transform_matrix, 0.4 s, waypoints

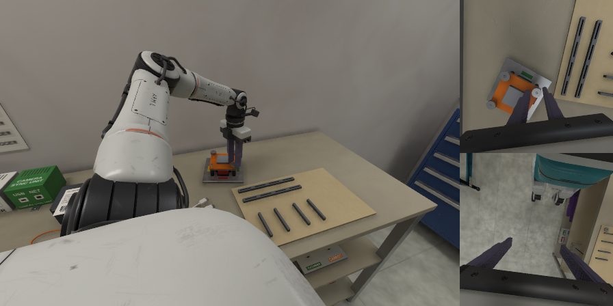R 371 -104 1206, 0 0 -100, 0 100 0, 128. L 338 681 934, 0 0 -100, 29 -96 0, 33. Base. Head 70 33. Camera 101 84 1393, 29 79 -54, 94 -34 0
right matrix: -1.000 0.001 0.001 0.371 0.001 1.000 0.002 -0.104 -0.001 0.002 -1.000 1.206; gripper: 0.128
left matrix: 0.958 0.288 -0.005 0.338 0.288 -0.958 0.002 0.681 -0.004 -0.003 -1.000 0.934; gripper: 0.033
base: 0.000 0.000 0.000
head: 1.220 0.575

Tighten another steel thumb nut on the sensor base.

right matrix: -1.000 0.001 0.001 0.371 0.001 1.000 0.002 -0.104 -0.001 0.002 -1.000 1.205
left matrix: 0.373 0.928 0.003 0.338 0.928 -0.373 -0.006 0.682 -0.004 0.005 -1.000 0.934
head: 1.219 0.575
